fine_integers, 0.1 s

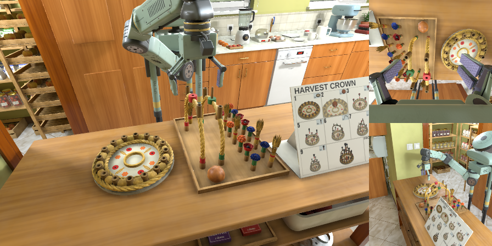R 743 -56 299, 0 0 -100, 1 -100 0, 120. Base. Camera 1245 -202 522, -82 17 -54, 23 97 -4
74260,-5619,29944,-31388,-194,42,11996,0,0,0

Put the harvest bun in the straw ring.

75019,-5373,29696,-31392,-192,139,11997,0,0,0
